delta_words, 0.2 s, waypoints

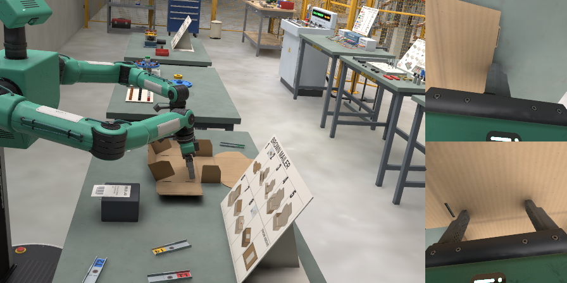R -22 743 1596, 21 98 4, -17 0 99, 96. L -103 745 1920, -1 100 5, -13 -5 99, 0. Base. Camera 760, 3 36 93, 100 -8 0

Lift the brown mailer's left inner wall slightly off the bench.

R left 1 down 10 tipaway 0 L right 4 up 35 near 18 tipnear 1 B500500499
